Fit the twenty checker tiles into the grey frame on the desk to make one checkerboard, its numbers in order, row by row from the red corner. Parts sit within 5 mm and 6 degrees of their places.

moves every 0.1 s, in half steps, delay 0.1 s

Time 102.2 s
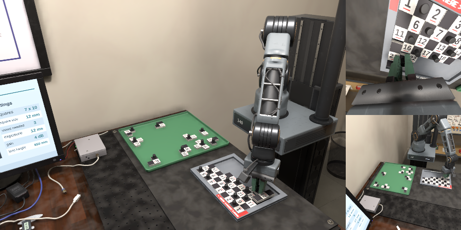C527 R563659426500600500417500555011e583546479

R500502500502500499500
hold
R498508501
R498512501
R499512498
R498510496500500500514
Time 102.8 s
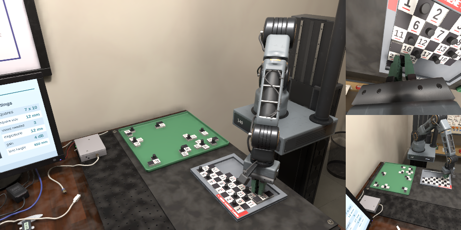C527 R563661426500600501417500555011e583547478

R499506498500500500508
hold
hold
hold
hold
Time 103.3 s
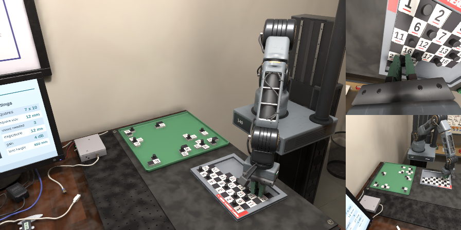C527 R563662425500600501417500555018e582548478

hold
hold
R500486500
R500474500
R501472502
R497478503500498500507
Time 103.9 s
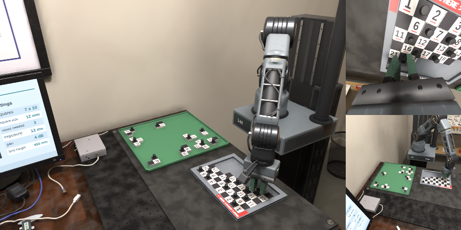C527 R563658425500600501417500555019e583546480

R487476510500496500500
R473472520500494500500
R452476535500492500500
R432484550500488500500
R417490562500486500500
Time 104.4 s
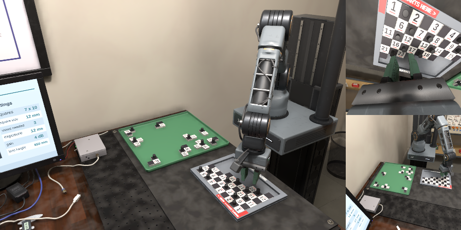C527 R553652433500600500413500549026e580541486

R407494568500486500500
R403498574500486500500
R400500573501486502500
R402500572501486502500
R402500572503484501500
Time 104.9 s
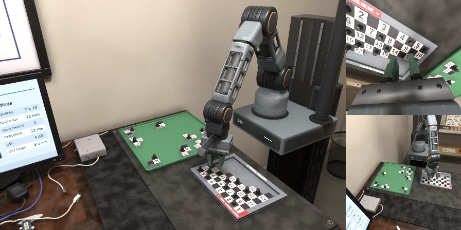C527 R530651451500600500408501538026e570540494

R400500573501484502500
R400500573501486502500
R401500575501486502500
R400500573501486502500
R402500572503486501500
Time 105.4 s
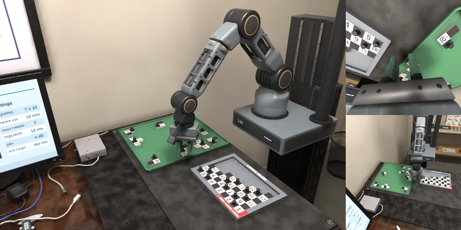C527 R503651472500600500403500525026e558543503

R402500572503486501500
R400500573501486502500
R400500573500486500500
R402500572500486500500
R404502572501486502500
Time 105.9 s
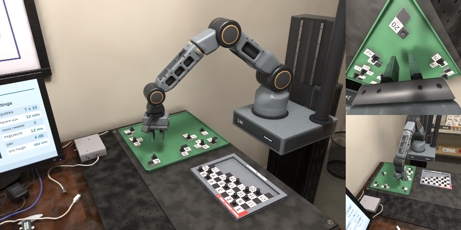C527 R477651493501600500401501512026e545551512

R407504568501486502500
R417508560501486502500
R434512549501488502500
R452516535501490502500
R470520521501492502500
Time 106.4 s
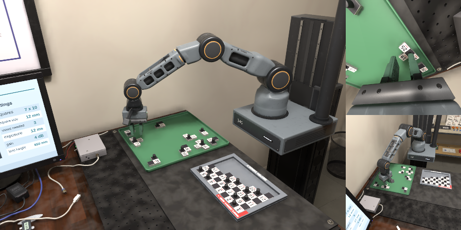C527 R456653510500600500400500499026e533566520

R484522509
R494518502
R498510501
R500504500
hold
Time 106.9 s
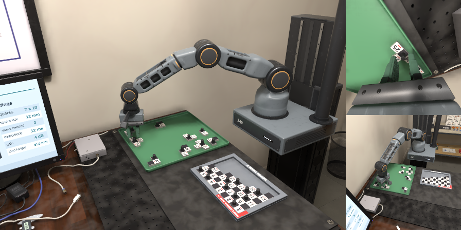C527 R453657512500600500400500497026e530573522

hold
hold
R502514499
R502526499500500500474
R500526500
R498518501
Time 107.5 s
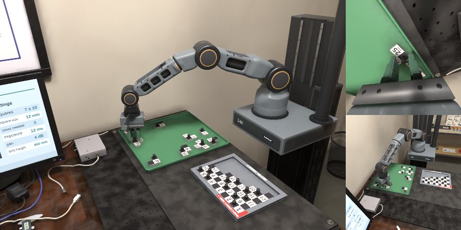C527 R453661512500600500400500497026e529574522

R500510500
hold
hold
hold
R500488500
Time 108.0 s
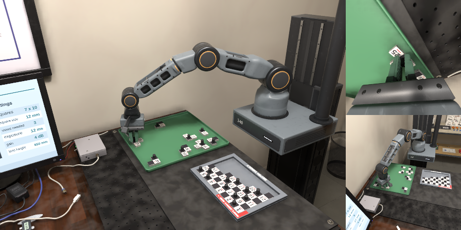C527 R453663512500600500400500497011e529575522

R500472500
R500456500
R502452499500502500500
R511456495499514498500
R521466489500528500500
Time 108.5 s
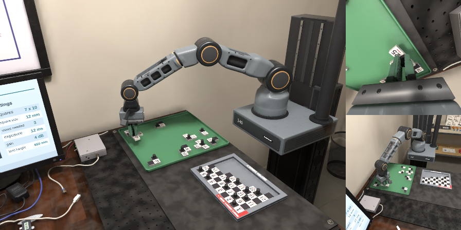C527 R453654512500600500400500499011e530571522

R537476480500546500500
R551482471499560498500
R563490463499566498500
R573494462500568500500
R577496460500570500500
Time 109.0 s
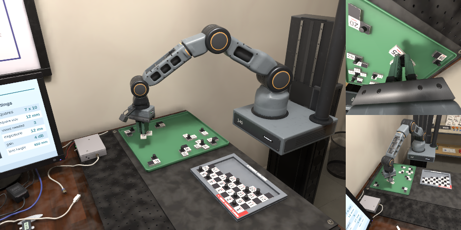C527 R466649504500600500412500547011e538558519

R577498460499570498500
R574502459497568499500
R574500459497568499500
R576500458499570498500
R574500459499568498500
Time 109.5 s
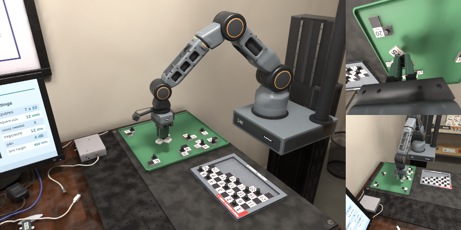C527 R487648492499600500459500591011e549546514

R577500460499568498500
R577500460499568498500
R574500459497568499500
R574500459497570499500
R577500460499570498500
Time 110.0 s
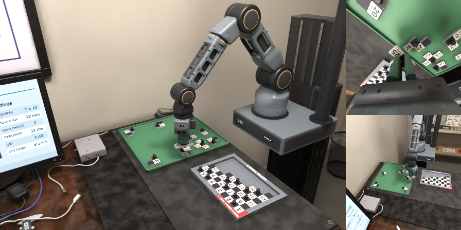C527 R507648480500600500523500597011e560539510

R574500459499568498500
R574500459499568498500
R575500461499568498500
R576498458500570500500
R574500459499570498500
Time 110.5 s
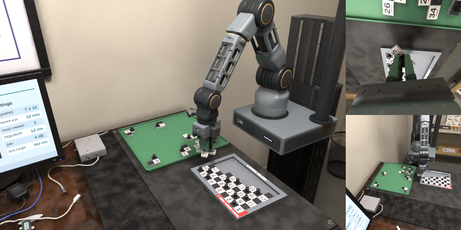C527 R528648469500600500578500563011e570535506

R571504462497568499500
R562508466497566499500
R551512472499560498500
R537516480499550498500
R521518487500532500500
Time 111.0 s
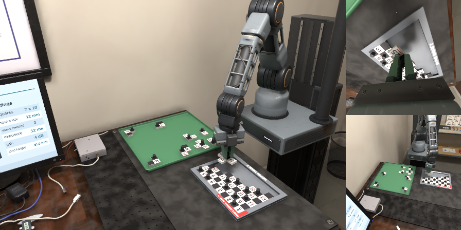C527 R544650459500600500600500508011e577533501

R510524494500516500500
R503532497
R500536500
R500526500
R500514500
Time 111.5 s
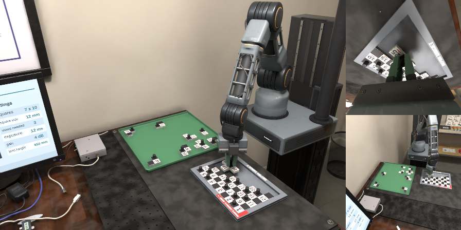C527 R547658458500600500600500496011e575537496

hold
hold
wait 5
R501500502501500497500
hold
R498506501502500499500
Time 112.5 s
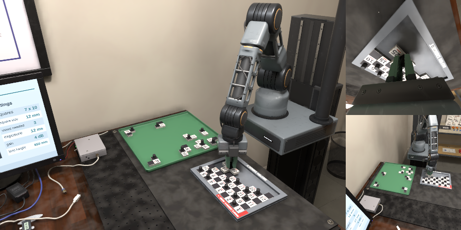C527 R547659458501600500600499496011e575538495

R498512501
R499514498
R500510496500500500514
R501506497500500500508
R500502500
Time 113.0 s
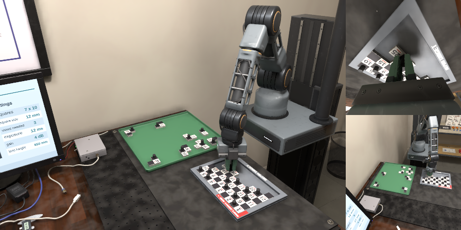C527 R546662458501600501600499496016e573540493

hold
hold
hold
hold
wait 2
R500486500
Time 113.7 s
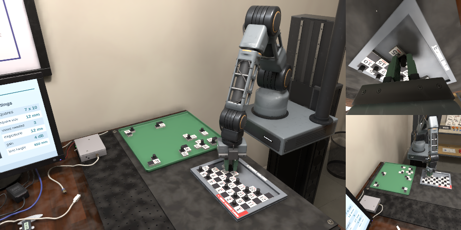C527 R546662458501600501600499496019e573540493

R500474500
R501474502
R498480501500500500507
R484478504
R467474509
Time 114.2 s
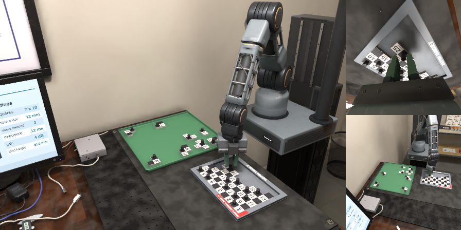C527 R545655458501600501600499496020e575536497

R442476517
R418482523
R397490529
R386496534
R382498533499502503500
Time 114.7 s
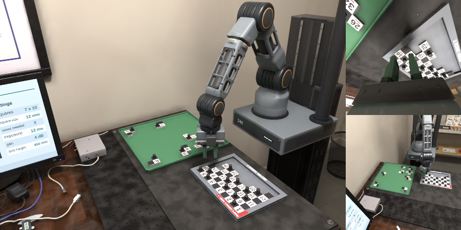C527 R525651464502600501600498496026e569537501

R380498534
R380500534
R382502533
R390504532
R397508529
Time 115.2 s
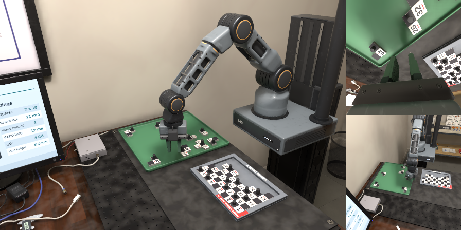C527 R493651474501600500600499495026e553546505

R418512523
R441516515501502502500
R465520510
R484522504
R494518500
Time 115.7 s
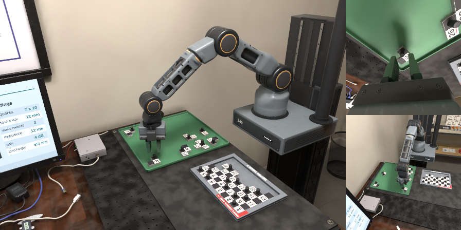C527 R476656480501600500600499494026e542558506

R498510501
R500504500
hold
hold
hold
R500512500
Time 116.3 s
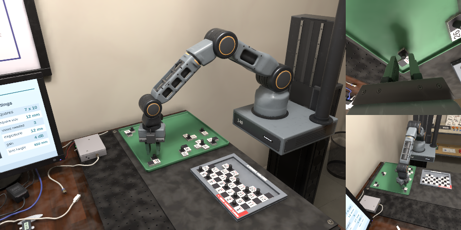C527 R476658480500600500600500495026e541559506

R500526500500500500474
R500526500
R500518500
hold
R500504500
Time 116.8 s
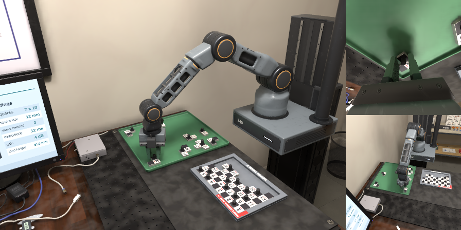C527 R476663480500600500600500495020e539562505

hold
hold
hold
hold
R500486500
R500472500
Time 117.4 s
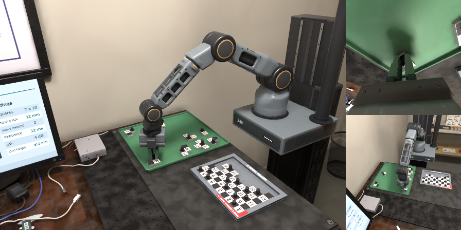C527 R476662480500600500600500495011e540562506

R500458500
R502452499500498500500
R508456499500486500500
R516464496500472500500
R525476492500454500500
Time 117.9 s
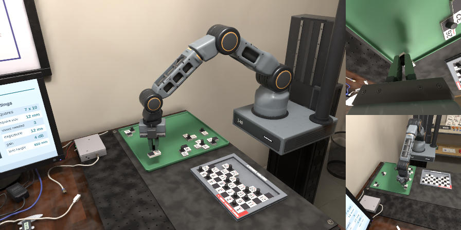C527 R477652480500600500600500502011e543556507

R533484491500440500500
R542490487500434500500
R548494485500434500500
R549498487500434500500
R549500487502432499500
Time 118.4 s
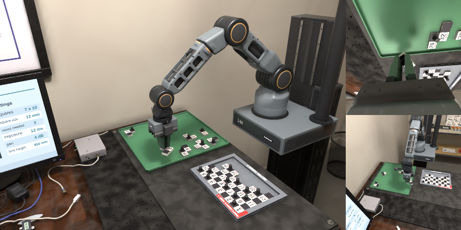C527 R488648476500600500582500557011e549549506

R549500487502432499500
R550500484500432500500
R550500486500434500500
R550500486500434500500
R548500485500434500500
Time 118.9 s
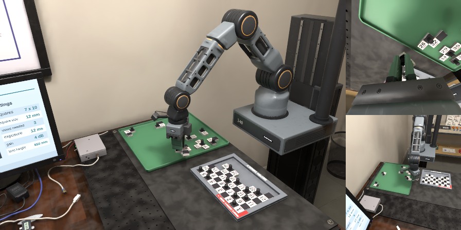C527 R503648471499600500525500597011e558542505

R549500487502434499500
R550498486502434499500
R550500486500432500500
R550500486500432500500
R550500486500434500500
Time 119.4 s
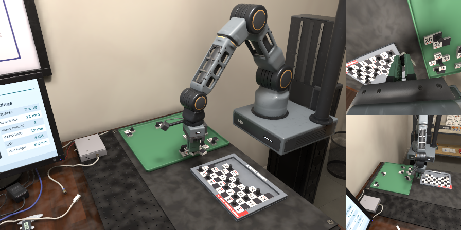C527 R515648467500600500468500595011e564539504

R549500487500434500500
R549500487500432500500
R550500484502434499500
R550500484502434499500
R547504487500432500500
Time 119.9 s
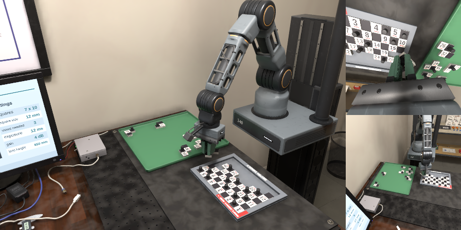C527 R529648463500600500418499557011e570536502

R541508490500434500500
R533512491500442500500
R525514492500452500500
R516520496499470498500
R506524498499486498500
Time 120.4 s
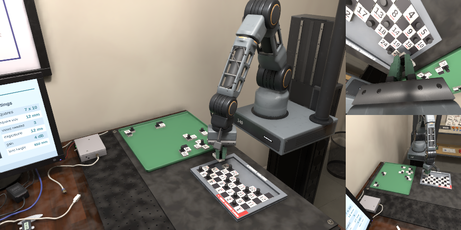C527 R538651460500600500400500506011e574535501

R502532499500496500500
R500536500
R500528500
R500512500
R500504500
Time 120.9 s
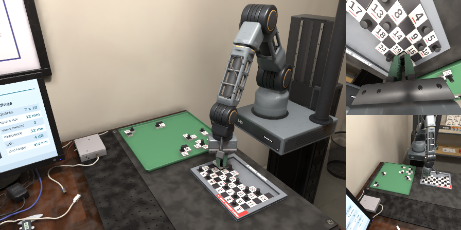C527 R538659460500600500400500503011e571539496

hold
hold
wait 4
R501500502
R501502502502500499500
R501506502
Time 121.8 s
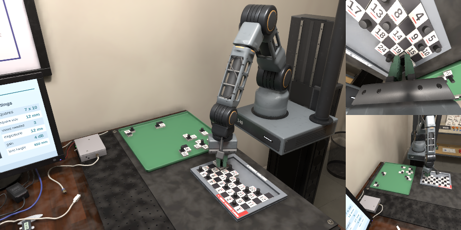C527 R538659460500600500400500503011e571539496

R500512500
R498514501
R498512501500500500514
R500506500500500500508
hold
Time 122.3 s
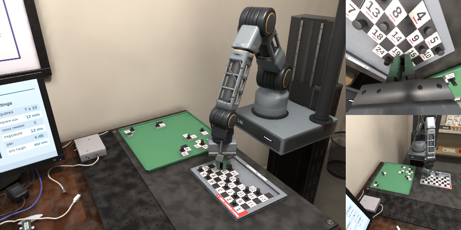C527 R538662460501600501400500503011e569541494

R500500500
hold
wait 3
R500486500
R500474500
R500474500
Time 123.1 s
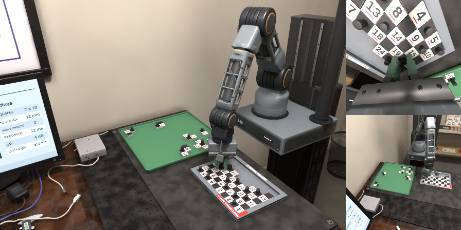C527 R538661460501600501400501503019e570540495

R499480503500502500507
R493476514500506500500
R485472532500510500500
R471476555500518500500
R459484575500524500500
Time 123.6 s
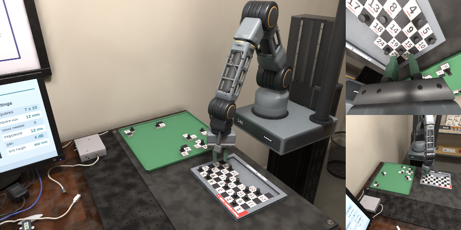C527 R537654464500600501400500507026e572536500

R452490593500526500500
R444494607500526500500
R442498612500528500500
R442500612501528502500
R446504606503526501500
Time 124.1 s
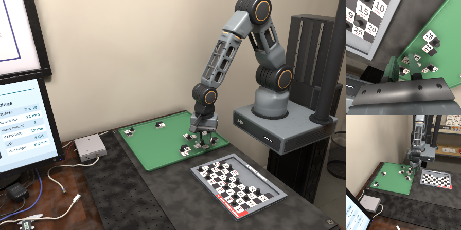C527 R524651490501600499405501531026e568533514

R451510596503526501500
R460514577503524501500
R471516557501520502500
R481520534500512500500
R490522517500506500500
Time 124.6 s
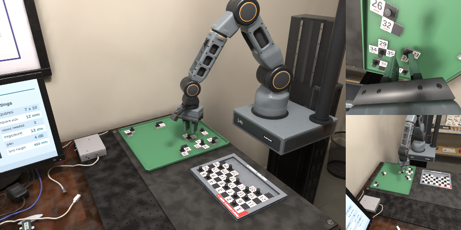C527 R513654513500600500415500552026e562535523

R496518506
R500510500
hold
hold
hold
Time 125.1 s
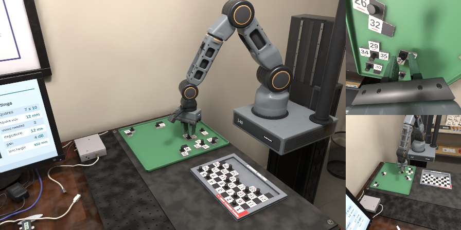C527 R512658515500600500416500555026e558537524

R500514500
R502526499500500500474
R502526499
R500518500
hold
